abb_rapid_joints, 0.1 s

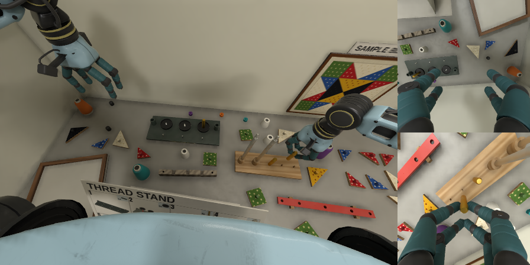R joints 98 80 -116 122 81 -74 -6, 380 -326 115, 0 0 -100, 66 75 0, 7, tips 18 -11 130, 19 12 130, -19 6 130, -19 -4 130. L joints 121 69 -107 108 -76 98 121, 434 316 313, 0 0 -100, 13 99 0, 80, tips 18 48 131, 19 -48 131, -19 -49 131, -19 48 131. Torso joints 740. Base. Head 5 59. Camera 121 6 624, 51 4 -86, 9 -100 0
T_ROB_R: MoveAbsJ [97.8,80.0,-115.9,121.6,81.2,-73.6,-6.2], vmax, fine, tool0;
T_ROB_R: g_MoveTo 7.4;
T_ROB_R: Set_thumb [18.4,-11.2,129.6];
T_ROB_R: Set_index [18.6,12.3,130.1];
T_ROB_R: Set_middle [-18.6,5.7,130.2];
T_ROB_R: Set_ring [-18.6,-4.3,130.4];
T_ROB_L: MoveAbsJ [121.2,69.1,-107.2,108.4,-75.9,97.9,121.4], vmax, fine, tool0;
T_ROB_L: g_MoveTo 80.4;
T_ROB_L: Set_thumb [18.1,48.2,130.8];
T_ROB_L: Set_index [18.6,-48.4,130.9];
T_ROB_L: Set_middle [-18.6,-48.5,131.0];
T_ROB_L: Set_ring [-18.6,48.4,131.2];
Set_torso [739.7];
Set_base [0.0,0.0,0.0];
Set_head [4.9,58.9];

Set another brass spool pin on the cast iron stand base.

T_ROB_R: MoveAbsJ [99.4,77.3,-113.6,118.0,84.9,-76.2,-13.0], vmax, fine, tool0;
T_ROB_R: g_MoveTo 0.0;
T_ROB_R: Set_thumb [18.4,4.9,121.7];
T_ROB_R: Set_index [18.6,-12.8,115.6];
T_ROB_R: Set_middle [-18.6,-18.9,114.3];
T_ROB_R: Set_ring [-18.6,21.4,113.4];
T_ROB_L: MoveAbsJ [121.2,69.0,-107.2,108.4,-75.9,97.8,121.4], vmax, fine, tool0;
T_ROB_L: g_MoveTo 81.0;
T_ROB_L: Set_thumb [18.2,48.4,130.8];
T_ROB_L: Set_middle [-18.6,-48.5,130.9];
T_ROB_L: Set_ring [-18.6,48.4,131.1];
